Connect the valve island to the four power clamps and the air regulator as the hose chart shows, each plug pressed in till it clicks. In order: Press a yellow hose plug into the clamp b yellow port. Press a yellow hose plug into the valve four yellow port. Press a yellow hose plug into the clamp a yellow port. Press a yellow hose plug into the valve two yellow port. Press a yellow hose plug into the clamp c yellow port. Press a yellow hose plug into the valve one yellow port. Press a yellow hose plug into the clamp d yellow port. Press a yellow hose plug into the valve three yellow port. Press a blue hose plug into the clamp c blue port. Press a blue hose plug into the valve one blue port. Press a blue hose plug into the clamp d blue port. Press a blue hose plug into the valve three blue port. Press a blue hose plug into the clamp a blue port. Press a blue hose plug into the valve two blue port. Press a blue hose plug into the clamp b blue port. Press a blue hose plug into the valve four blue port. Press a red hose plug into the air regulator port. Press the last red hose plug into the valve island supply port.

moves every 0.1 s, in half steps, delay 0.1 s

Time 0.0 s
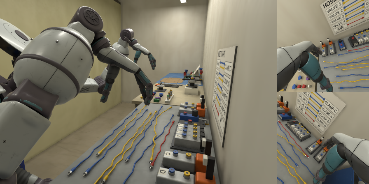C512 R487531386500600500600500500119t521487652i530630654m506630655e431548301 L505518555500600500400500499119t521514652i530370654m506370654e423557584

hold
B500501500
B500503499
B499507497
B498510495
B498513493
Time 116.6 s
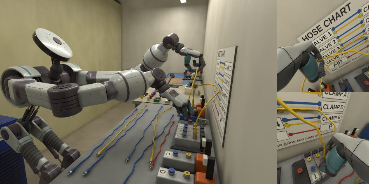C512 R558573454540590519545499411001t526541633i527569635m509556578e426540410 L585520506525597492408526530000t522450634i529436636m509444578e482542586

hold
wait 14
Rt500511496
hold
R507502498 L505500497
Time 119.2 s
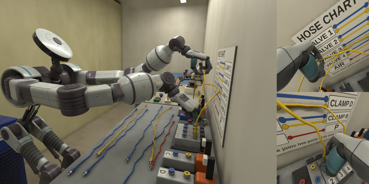C512 R571578450539590520545500411000t524542633i527569636m509556578e432543418 L594525503524597492408526530000t522450634i529436636m509444578e482539578

R500514500 L509502499
R500510500 L507502498
R500508500 L507502498
R500508500 L505502497
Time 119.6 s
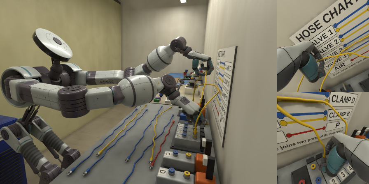C512 R571581450540590520545500411000t524542633i527569636m509556578e432544418 L596526503525597492408526530000t522450634i529436636m509444578e482539577

R500508500 L503502497
L503502499
hold
hold
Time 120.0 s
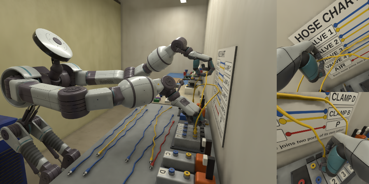C512 R571582450540590520545500411000t524542633i527569636m509556578e432545418 L597526503525597492408526530000t522450634i529436636m509444578e482539576

hold
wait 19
R500506500
R500510500t502513494i503486491
R500516500t502514494
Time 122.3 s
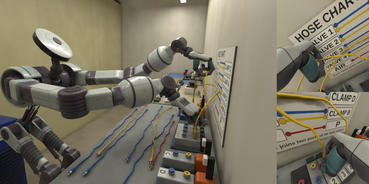C512 R571582450540589520545500411000t524542633i527569635m509556578e432545418 L597526503525596492408526530000t522450634i529436636m509444578e482539576

R500522500
R501526503
R499524502
R499524502
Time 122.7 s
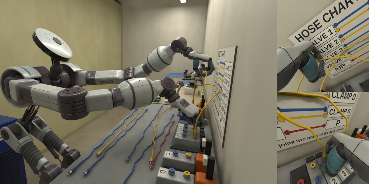C512 R571584450540589520545499411000t524543632i529569635m509556578e432546418 L597526503525596492408526530000t522450634i529436636m509444578e482539576

R502524501
hold
hold
hold
hold
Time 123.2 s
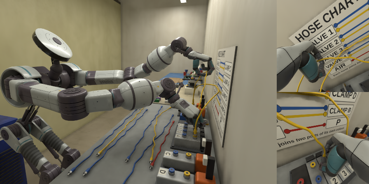C512 R571585450540589520545499411000t524543632i529569635m509556578e432547418 L597526503525596492408526530000t522450634i529436636m509444578e482539576

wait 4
R500512500
R499506502
R499500502
R500496500t503512495e502490501
R500494500 L500498500
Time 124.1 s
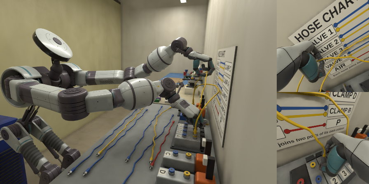C512 R571585450540590520545500411000t524543633i529569636m509556578e432546418 L597526503525597492408526530000t522450634i529436636m509444578e482539576

hold
hold
hold
hold
hold
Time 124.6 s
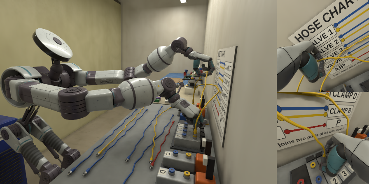C512 R571584450540590520545500411000t524543633i529569636m509556578e432545418 L597526503525597492408526530000t522450634i529436636m509444578e482538576

hold
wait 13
Rt504513495i501485490
hold
hold
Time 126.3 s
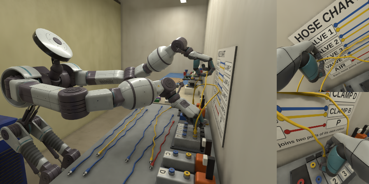C512 R571584450540590520545500411000t525543633i533567635m509556578e432545418 L597526503525597492408526530000t522450634i529436636m509444578e482538576

Ri498486490
hold
hold
R496500501t505513494i502487492
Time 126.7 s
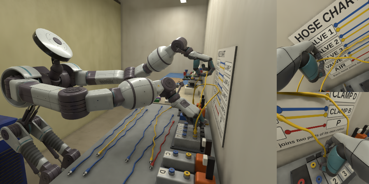C512 R572584450540589520545500411000t526543633i527567635m509556578e432545418 L598526503525597492408526530000t522450634i529436636m509444578e482538576

Rt503513494i503487493
Rt498512494i501491496
hold
Ri502490495
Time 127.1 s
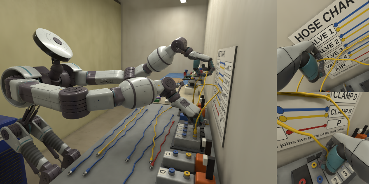C512 R572584451540590520545500411000t529548632i530562633m509556578e432545419 L597526503525597492408526530000t522450634i529436636m509444578e482538576

Rt498513494i500489494
hold
hold
Rt499514493
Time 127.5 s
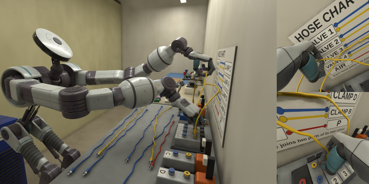C512 R572583451540590520545500411000t527548633i528562634m509556578e432545419 L597526503525597492408526530000t522450634i529436636m509444578e482538576

Ri502488493
hold
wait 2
Ri502487492
hold
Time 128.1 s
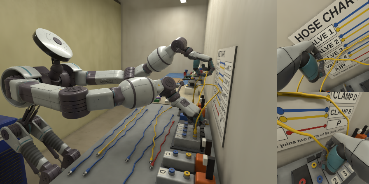C512 R572583451540590520545500411000t527548633i529562634m509556578e432545419 L597526503525597492408526530000t522450634i529436636m509444578e482538576

hold
hold
hold
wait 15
R494502494t499510494i502492495m500499502 L498498499501502503500t502499501i499501500m500501502
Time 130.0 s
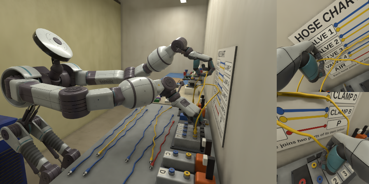C512 R572583451540590520545500411000t527548633i528562634m509556578e432545419 L597526503525597492408526530000t522450634i529436636m509444578e482538576

R494500494t498500498i500504499m500498508 L496500501501502504500t499513507i496484508m500502508
R492498493t497492500i498513501m500499508 L494498500501500504500t499526510i495469511m500501509
R490496492t497490501i497513501m500498510 L494498500502500507500t499530510i496474508m500500508
R490494492t497490501i497514502m500501508 L494498500504500508500t499523506i496477505m499499508
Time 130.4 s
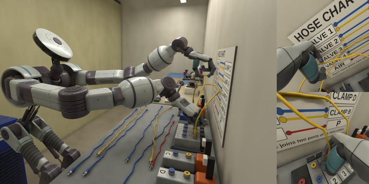C512 R571583450540590520545500411001t525542633i527573635m509554587e431545418 L596526503521598493408522531023t521471644i524411646m509446587e482537575

R491494495t498493500i498509500m500500506 L493502502505500510500t500513503i498489502
R492492497t500498499i500504500 L495504503504500512500m500500504
R492492497t500501500i500499500 L494502504502500511500
R491490497i500498500 L493496502503500509500
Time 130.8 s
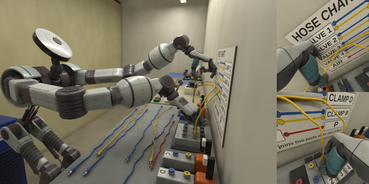C512 R569581449540589520545500411009t524537633i526579635m509554593e430544416 L594527504512599495406513532042t521484647i522400648m509445593e481532572

R481488500t500501500 L495478503
R470484507 L496454501501500503500
R454480510e479488470 L493428502
R442476514e477484467 L487414502
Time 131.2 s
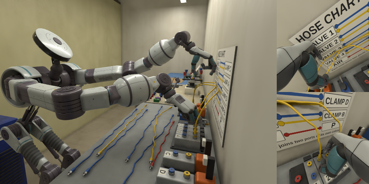C512 R563577451540589520545499411008t524538633i526579635m509554593e427543411 L594518504510599496406511532041t521484647i522400648m509445593e480523567

R431476517e472488463 L460424512
R423480521e467492459 L432448521e509516562
R419490515499494504500e459496452 L415486535500502500500
R420498505496488505500e452498448 L405510538500508500500
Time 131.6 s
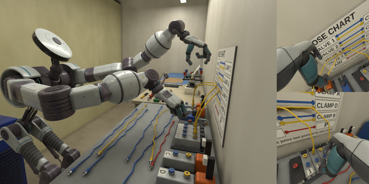C512 R544573454540590520547499412009t524538633i526579635m509554593e419541401 L578506509512599496406512533042t521484647i522400648m509445593e481524578

R424504487494482506500e448498447 L404530535500512500500
R427508471491476508500e438498441 L404540529498516499500
R428508463491472508500e433500442 L406548521499514502500
R430508464491472508500e429502442 L410554512501512504500
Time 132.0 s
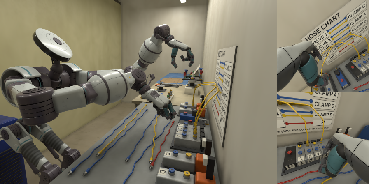C512 R530574450534592520560495420009t524538633i526579635m509554593e406541389 L560513514514599495410515541042t521484647i522400648m509445593e482542597

R432508464491472508500e427500446 L413562494
R432510464491470508500e426498450 L420572481500500506500
R432508462491472508500e427500454 L422574474500496506500
R431510462491472508500e425498458 L423574472502496507500
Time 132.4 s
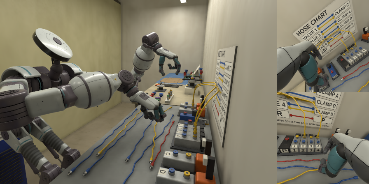C512 R514576442526595519575492435009t524538633i526579635m509554593e390541378 L542527511513599494410514542042t521484647i522400648m509445593e480555604

R432508464491472508500 L423572472
R432508464492472506500 L423572472503498505500
R432508464492472506500 L423572472503496505500
R432508464491472508500 L424572470501496504500e492522516
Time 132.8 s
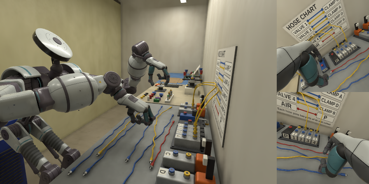C512 R499578434518597516587491452009t524538633i526579635m509554593e373541370 L525542506511599496409512540042t521484647i522400648m509445593e478566604

R431508466491472508500 L423572472501496504500e494508525
R431508466492472506500 L422572476501496504500e495496528
R431508466492474506500 L422572474501498504500e496504513
R432508464491474508500 L425570473501498504500e497498509
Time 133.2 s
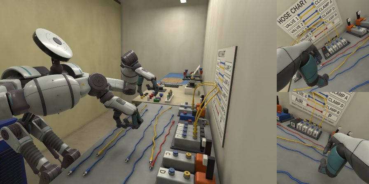C512 R482580426510599511596493474009t524538633i526579635m509554593e356541365 L507560499509599496408510537042t521484647i522400648m509445593e477567610

R432508464491472508500 L425572473502496507500e499506502
R432508464491472508500 L424568474e501500496
R431508466492472506500 L423570472501496504500e503500492
R433508467494474506500 L425568473e504492489
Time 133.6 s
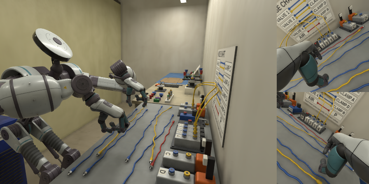C512 R468582419505600505600495493009t524538633i526579635m509554593e339541362 L492573493507600497406508534042t521484647i522400648m509445593e477567609

R439508469494476506500 L428564476501498503500e504492487
R448508474494478506500 L436558478501498504500e502506475
R460506480494484504500 L449546483501498504500e503500478
R472504484496490505500 L464534488501498503500e506482487
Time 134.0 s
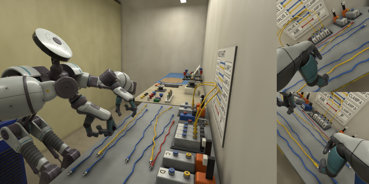C512 R456583414501600501600498509009t524538633i526579635m509554593e327542362 L478586488506600498406506532042t521484647i522400648m509445593e478567605

R485502493499494504500 L481516494e504480493
hold
hold
hold
